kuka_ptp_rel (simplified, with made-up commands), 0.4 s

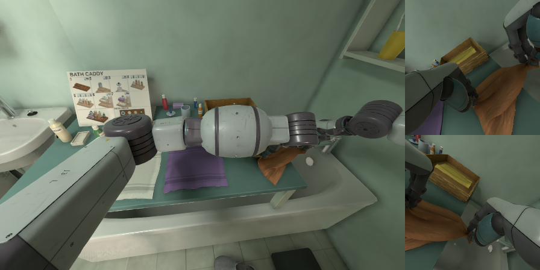R joints 6 91 15 117 64 -48 37, 642 -497 71, 2 0 -100, 100 1 2, 0, tips 20 47 154, 31 66 155, 5 64 155. L joints 108 -3 -88 97 39 -99 96, 628 -310 63, 2 -1 -100, -100 -2 -2, 0, tips 21 -47 153, 30 -61 154, 7 -60 154. Torso joints 369. Base. Head -6 41. Camera 239 -9 526, 75 -7 -66, -10 -100 0

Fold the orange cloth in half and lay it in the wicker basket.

R: PTP_REL {A1 1.27, A2 -0.85, A3 1.11, A4 0.95, A5 0.78, A6 -2.55, A7 -0.58}
L: PTP_REL {A1 3.54, A2 0.93, A3 -0.98, A4 0.71, A5 3.56, A6 1.13, A7 1.13}
